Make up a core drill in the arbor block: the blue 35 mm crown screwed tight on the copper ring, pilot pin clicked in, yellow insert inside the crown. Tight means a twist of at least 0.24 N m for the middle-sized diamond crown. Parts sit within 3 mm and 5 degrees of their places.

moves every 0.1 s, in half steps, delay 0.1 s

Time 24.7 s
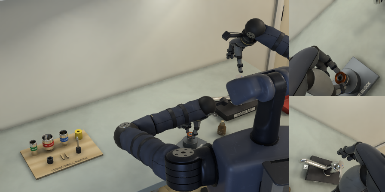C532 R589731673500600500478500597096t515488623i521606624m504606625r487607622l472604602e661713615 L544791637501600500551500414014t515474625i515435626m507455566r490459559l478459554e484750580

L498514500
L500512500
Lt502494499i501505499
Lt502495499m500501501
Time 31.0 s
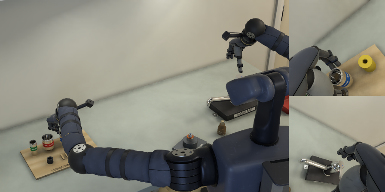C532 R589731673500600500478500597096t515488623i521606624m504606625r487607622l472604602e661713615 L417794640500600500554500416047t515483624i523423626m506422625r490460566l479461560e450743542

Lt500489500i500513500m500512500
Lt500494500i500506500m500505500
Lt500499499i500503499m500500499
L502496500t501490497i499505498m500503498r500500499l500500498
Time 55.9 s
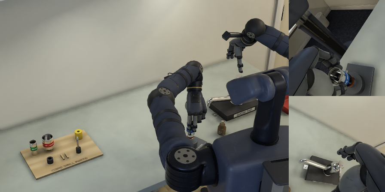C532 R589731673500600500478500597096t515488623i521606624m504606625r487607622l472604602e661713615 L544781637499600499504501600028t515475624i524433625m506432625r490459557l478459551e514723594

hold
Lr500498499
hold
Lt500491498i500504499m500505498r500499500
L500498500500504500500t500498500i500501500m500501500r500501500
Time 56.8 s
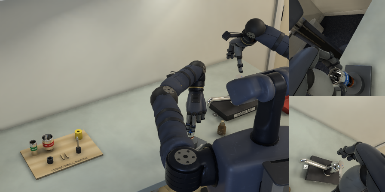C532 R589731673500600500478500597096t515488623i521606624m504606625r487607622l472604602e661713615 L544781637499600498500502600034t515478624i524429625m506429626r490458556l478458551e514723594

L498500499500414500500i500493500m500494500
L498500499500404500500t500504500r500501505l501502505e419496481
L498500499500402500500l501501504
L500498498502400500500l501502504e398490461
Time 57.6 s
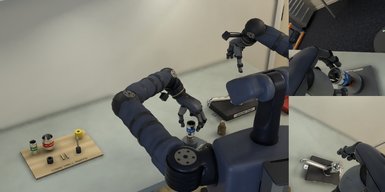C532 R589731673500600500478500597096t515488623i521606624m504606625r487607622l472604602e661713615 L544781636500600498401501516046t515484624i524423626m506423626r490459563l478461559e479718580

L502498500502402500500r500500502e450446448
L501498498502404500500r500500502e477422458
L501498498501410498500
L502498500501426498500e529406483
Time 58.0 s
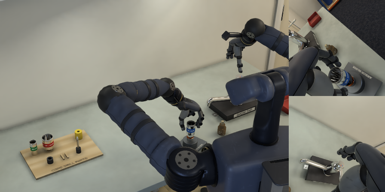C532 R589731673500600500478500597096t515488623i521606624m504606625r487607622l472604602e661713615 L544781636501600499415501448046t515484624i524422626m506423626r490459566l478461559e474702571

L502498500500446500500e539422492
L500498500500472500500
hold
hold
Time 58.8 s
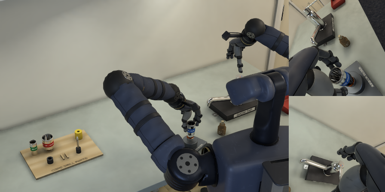C532 R589731673500600500478500597096t515488623i521606624m504606625r487607622l472604602e661713615 L544781636502600500429501430034t515478624i524429626m506430626r490459566l478461559e477694570

L498502500500522500500t500491500i500506500m500506500
L498502500500544500500t500497499i499502499m500503498
L498502499500564500500t500492497i499504498m500505497r500500499l501499499
L498502499500578500500t500486496i499507498m500508497r500500497l501499497e496588524
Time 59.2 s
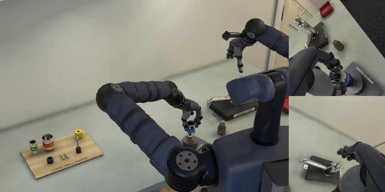C532 R589731673500600500478500597096t515488623i521606624m504606625r487607622l472604602e661713615 L544781636501600500414501449029t515476625i524432626m506432626r490459566l478461559e472705570

L500502500500588500500t500486496i499508498m500509497
L502502500500594500500r500500497l500500497e547548548
L502502500498596500500r500500497
L500500500498596500500l500499498
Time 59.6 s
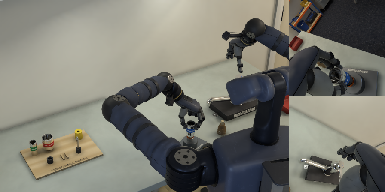C532 R589731673500600500478500598096t515488623i521606624m504606625r487607622l472604602e661713615 L544781637501600499402501521028t516475624i524432625m506432626r490459561l479461555e479722580

L500500498500596500500r500500497l501499498e585520553
L500502498500596500500
L500500498500596502500r500499497l500499498e597502542
L500500498500596502500e597490534
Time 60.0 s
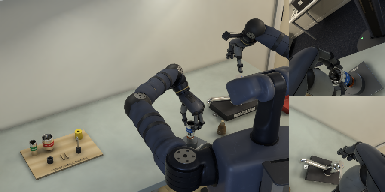C532 R589731673500600500478500598096t515488623i521606624m504606625r487607622l472604602e661713615 L544781637501600498433502574028t515475624i524433625m506433626r491459559l479460553e493725588

L500502498500596502500
L500500498500586502500t500486497r499499498l500499499
L500500498499568502500e552492510
L500502500500546502500
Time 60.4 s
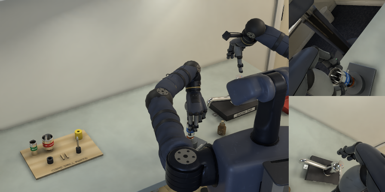C532 R589731673500600500478500597096t515488623i521606624m504606625r487607622l472604602e661713615 L544781636499600498498502600028t515476624i524433625m506433625r490458556l478458551e513724594

hold
L498500500500504500500
hold
hold
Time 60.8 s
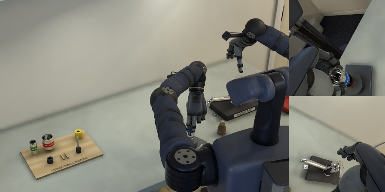C532 R589731673500600500478500597096t515488623i521606624m504606625r487607622l472604602e661713615 L544781637499600498507502600028t515476624i524433625m506433626r490458556l478458551e515723594

L500500498500504500500t500493499i499503500m500504499
Lt501500500i500501500m500501500
L500500500500496500500t500501500i500498500m500498500
L500500500500482500500t500502500i500497500m500497500e496494499
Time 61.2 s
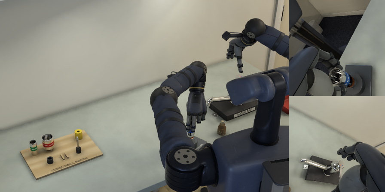C532 R589731673500600500478500597096t515488623i521606624m504606625r487607622l472604602e661713615 L544781636499600499509502600030t515478624i524433626m506433626r490458556l478458551e515723594

L498502500500450500500t500503500i500496500m500496500
L498500500500418500500t500507500i500492500m500491500r500501502l500501501
L498500499500404500500t500505500r501503503l501502505e421502482
L496498499500402500500r500501506l500501503
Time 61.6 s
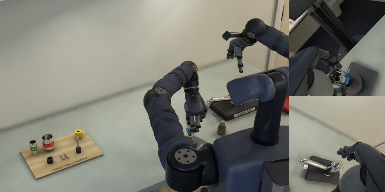C532 R589731673500600500478500598096t515488623i521606624m504606625r487607622l472604602e661713615 L544782637499600498465501594042t515483624i524426626m506425626r490459557l478459552e509724593

L498498499502402500500i500498500r500500504l501502503e401492465
L500498498501402498500r500500503l501502503
L501498498501402498500r500500502e405478447
L500498500501402498500r500500502l500500502
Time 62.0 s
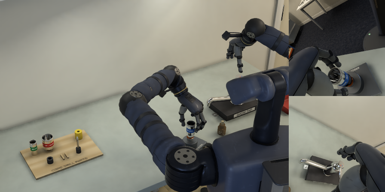C532 R589731673500600500478500597096t515488623i521606624m504606625r487607622l472604602e661713615 L544782636500600498408500539047t515484624i524423625m506422626r490460563l479462557e484721583

L500498500500402498500r500500502l500500502e429466445
L500500498500402498500r500500502
L501500498502404500500r500500502e464434453
L502498500502410500500
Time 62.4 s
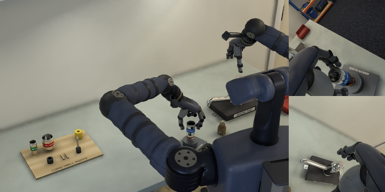C532 R589731673500600500478500597096t515488623i521606624m504606625r487607622l472604602e661713615 L543782636501600498405500467047t515484624i524423625m506422626r490460565l479462559e473711573

L502498500502424500500
L502500500502438500500e536412489
L502500500502462500500
hold
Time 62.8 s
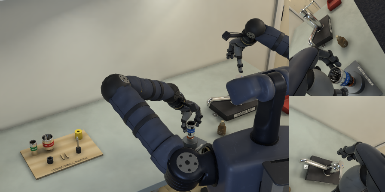C532 R589731673500600500478500598096t515488623i521606624m504606625r487607622l472604602e661713615 L544782636502600500429501429047t515484624i524423625m506422626r490460566l479462559e478694570

hold
L498500499
Lt500497500i500503500m500503500
L502498500500502500500t500489500i500511500m500512500
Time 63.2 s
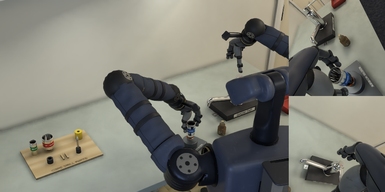C532 R589731673500600500478500597096t515488623i521606624m504606625r487607622l472604602e661713615 L544782636502600500430501429047t515484624i524423625m506422626r490460566l479462559e479693570

L500498500500506500500t500488500i500512500m500513500e484524500
L498500500500512500500t500489500m500508500e468544497
L498500500500518500500t500500499i499502500m500502499
L498500500500536500500t500494498i499504499m500504498r500500499l500499500
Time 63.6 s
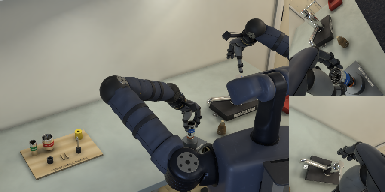C532 R589731673500600500478500597096t515488623i521606624m504606625r487607622l472604602e661713615 L544781636502600500425501433029t516476625i524432626m506432627r490460566l479462559e475698570

L500502500500558500500t500489497i499507498m500507497r500500497l500499498
L498500499498574499500t500486497i499508498m500508497l501500497e493584520
L500500498498586500500r500500497l501499497
L502500500500592500500t500486497i499509498m500509497r500500497l501499498
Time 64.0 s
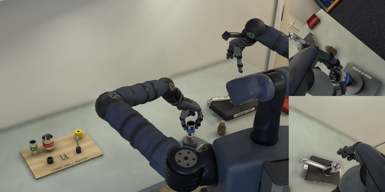C532 R589731673500600500478500598096t515488623i521606624m504606625r487607622l472604602e661713615 L544781637501600499402501481028t516475624i524432626m506432626r490460563l479461556e472717574

L500502500500596500500r500500497l500500498e558542550
L500502498500596500500r500500497l500500498
L500502498500596500500e583516552
L500500498500596500500t500486496m500508497r500499497l500499498
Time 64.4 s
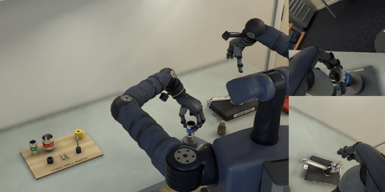C532 R589731673500600500478500598096t515488623i521606624m504606625r487607622l472604602e661713615 L544782637501600498413502550028t516475624i524433626m506433626r490460559l479460554e487724585

L500500498500596502500
L498500499500596502500e595498536
L498502499499596502500r499499499l500499499e595488528
L498502499499590502500
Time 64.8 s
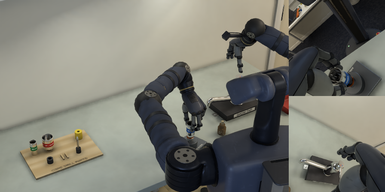C532 R589731673500600500478500597096t515488623i521606624m504606625r487607622l472604602e661713615 L544782637500600499459501591028t515475624i524433626m506433625r490459557l479459552e502725591

L498500499500574502500
L498500499500552500500r500499499l500500499e532490506
L498500499500526500500
L498500500500508502500
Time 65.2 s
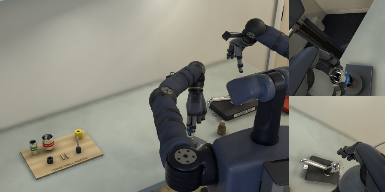C532 R589731673500600500478500597096t515488623i521606624m504606625r487607622l472604602e661713615 L544782636499600499507502600028t515476624i524434626m506433625r490458556l478458551e514723594

hold
L498500500500500500500
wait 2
L498502499500502500500t501490498i499504499m500505499r500499500
L498502499500504500500t500498500i500501500m500501500r500499500
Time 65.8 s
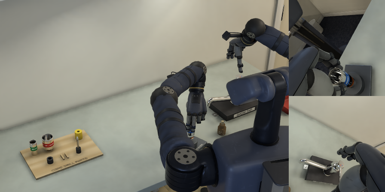C532 R589731673500600500478500597096t515488623i521606624m504606625r487607622l472604602e661713615 L544782636499600498508502600028t514476624i524434626m506433625r490458556l478459551e515723594

L498500499500496500500t500501500i500499500m500499500r500501500
L500500498500480500500t500502500i500497500m500497500r500501500
L500502500502448500500t500503500i500496500m500496500
L498500500502420500500t501504500i500493500m500494500r500500501l500500501e444500489
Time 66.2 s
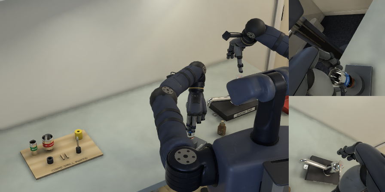C532 R589731673500600500478500597096t515488623i521606624m504606625r487607622l472604602e661713615 L544782636498600498503502600032t514479624i524432626m506431626r490458556l478459551e514723594

L498500500500406500500t501506500i500492500m500493500r500500503l500501504
L500498498500402498500t501503500r500501504l500501503e411494473
L501500498500400498500r500501507l501502505
L500498500500400498500r500501505l501500503e403486456
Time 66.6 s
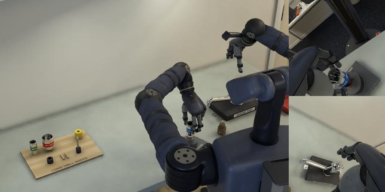C532 R589731673500600500478500597096t515488623i521606624m504606625r487607622l472604602e661713615 L544782636499600498434501575046t515484624i524423626m506423626r490459560l478460554e494723589

L500498500501402498500r500501504l500499503
L500498500501402498500r500500502l500500502
L501498498501402498500r500500502e426466444
L502498500502402500500
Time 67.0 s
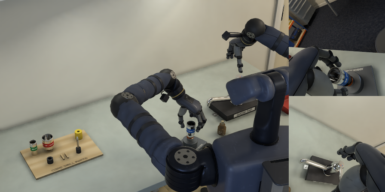C532 R589731673500600500478500597096t515488623i521606624m504606625r487607622l472604602e661713615 L543782637500600498401501512046t515483624i524423626m506423626r490460565l478460558e476718578

L502498500502404500500l501500501e466432455
L501496498501410498500
L501496498501422498500l500501501
L501498498501438498500e534414489
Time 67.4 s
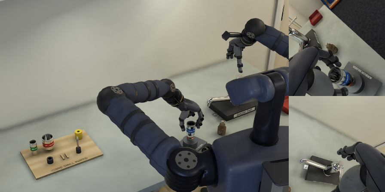C532 R589731673500600500478500597096t515488623i521606624m504606625r487607622l472604602e661713615 L543782636501600499416501446046t515483624i524423626m506423626r490460566l479460559e474701570

L501498498500464500500
L502500500500486500500
hold
hold
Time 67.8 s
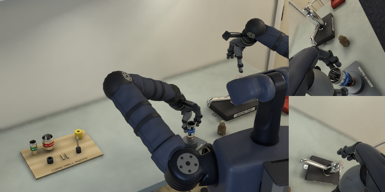C532 R589731673500600500478500597096t515488623i521606624m504606625r487607622l472604602e661713615 L544782636502600500430501429046t515483624i524423626m506423626r490460566l478461560e478693570

L498500499500504500500t500497500i500504500m500503500e485516498
L500498498500508500500t500489500i500512500m500512500e477530497
L500500500500512500500t500488500i500513500m500513500e473540498
L498500500500520500500t500489500i500507499m500506499
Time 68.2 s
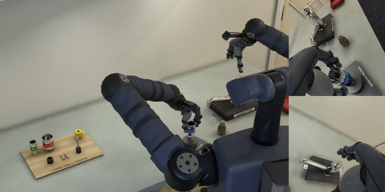C532 R589731673500600500478500597096t515488623i521606624m504606625r487607622l472604602e661713615 L544782636502600500428502430037t515480624i524428626m506428626r490460566l478461560e476696570

L498500500500540500500t500499500i499503499
L498502499498560500500t500494498i499505498m500505498r500500498l501499499
L498502500500574500500t500488496i499508498m500508497r500500497l501500497
L498500500500584500500t500486496i499509498m500509497r500500497l501500497e521566534
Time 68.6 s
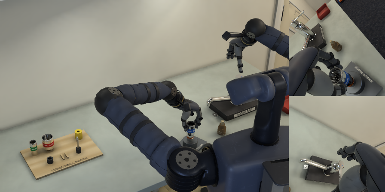C532 R589731673500600500478500598096t515488623i521606624m504606625r487607622l472604602e661713615 L544782636501600499408501460029t516475624i524432626m506431626r490460565l479461559e470716572

L498500500500592500500t500487497r500500497l501500497
L500500500500596500500t500488497r500500497e560538551
L500498498500596500500i498509498r500500497l500500498
L500498498500596500500r500500497l500500498e586514555
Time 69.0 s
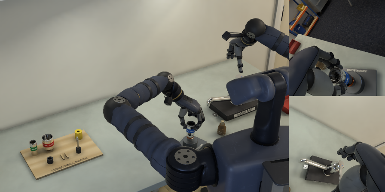C532 R589731673500600500478500598096t515488623i521606624m504606625r487607622l472604602e661713615 L544782636501600499402501518028t516474624i524432626m507432626r490460562l479461556e478723580

L498500499498596500500
L500498498500596502500r500499497l500499498e598502546
L500498498500596502500e597490536
L498500499500596502500
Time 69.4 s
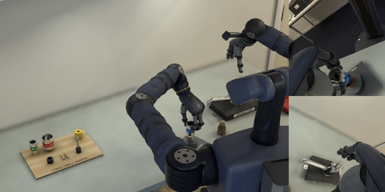C532 R589731673500600500478500598096t515488623i521606624m504606625r487607622l472604602e661713615 L544782636500600498445501583028t515475624i524433626m507432625r491460558l479460553e502725592

L498498500500588502500m499507498r499499499l500499499
L500498500500572502500e554490511
L500500500500550500500
L498500499498524500500t500486497r500499499l500499499e519488502
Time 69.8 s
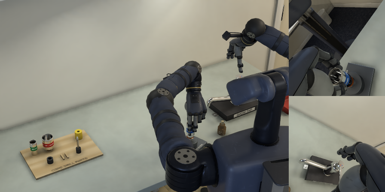C532 R589731673500600500478500597096t515488623i521606624m504606625r487607622l472604602e661713615 L544782637499600499497501600028t515475624i524433626m506432626r490459557l478459552e513724594

hold
L500498500
hold
hold
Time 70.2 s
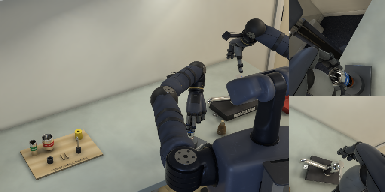C532 R589731673500600500478500598096t515488623i521606624m504606625r487607622l472604602e661713615 L544782637499600498507502600028t515476624i523433626m505433626r490458556l478458551e515723594

L500500500502504500500t500492498i500504499m500504499
Lt500499500i500501500m500501500
L500500500500496500500t500501500i500499500m500499500
L498500500500482500500t500502500i500498500m500497500
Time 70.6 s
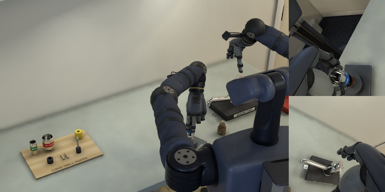C532 R589731673500600500478500597096t515488623i521606624m504606625r487607622l472604602e661713615 L544782637499600499509501600029t515476624i524433626m505432626r490458556l478458551e515723594

L498502500500450500500t500503500i500496500m500496500
L500502498500420500500t500506500i500492500m500493500r500501502l500501501e444504489
L500500498500406500500i500492500m500493500r500503503l500500503
L498498499500402500500m501495499r500501506l500501504e411494474
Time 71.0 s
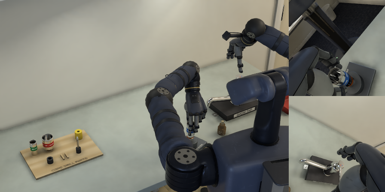C532 R589731673500600500478500597096t515488623i521606624m504606625r487607622l472604602e661713615 L544782637499600499466501594041t515481624i524426626m505426626r490459557l478459552e505724592

L500500498500400498500m501498499r500500504l501503504
L500500500501400498500r500500503l501502504e401486456
L500498500501402498500r500500502l501501504
L500498498501402498500r500500502e415474447
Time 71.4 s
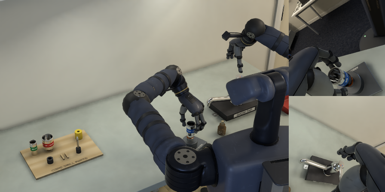C532 R589731673500600500478500597096t515488623i521606624m504606625r487607622l472604602e661713615 L544782637500600498412500547047t514483624i524422626m506422625r490460562l479461557e484721584

L500498498501402498500r500500502
L500498498500402498500r500500502l500500501e444452448
L501500498500406500500r500500502
L501500498502410500500
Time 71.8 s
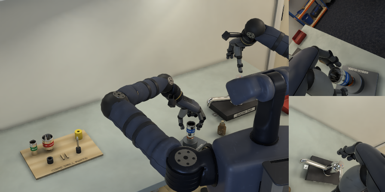C532 R589731673500600500478500597096t515488623i521606624m504606625r487607622l472604602e661713615 L543782637501600498403501476047t515484624i524422626m506422625r490460565l479461559e473711573

L501498498502422500500
L501498498502438500500e539410490
L500498500502464500500
L500500500500486498500
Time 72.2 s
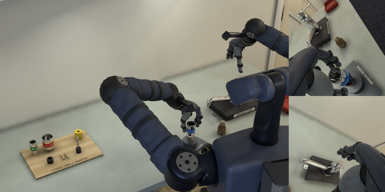C532 R589731673500600500478500597096t515488623i521606624m504606625r487607622l472604602e661713615 L544782636501600500428501431047t515484624i524422626m506422625r490460566l479461560e478694570

hold
hold
L500500500500504502500t500497500i500504499m500502500
L502498500500508502500t500489500i500512499m500511500e484524500
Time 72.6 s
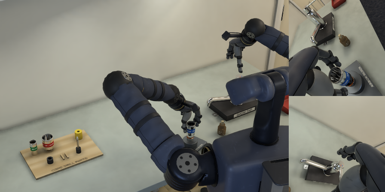C532 R589731673500600500478500597096t515488623i521606624m504606625r487607622l472604602e661713615 L543782636502600500430501429047t515484624i524423626m506422625r490460566l479461560e478694570

L500498500500512500500t500488500i500513500m500512500e471544499
L498500500500520500500t500489500i500510500m500512500
L498500500500542500500t501498499i499500499m500499499
L498502499500562500500t501492497i499502498m500501498r500500498l500500498
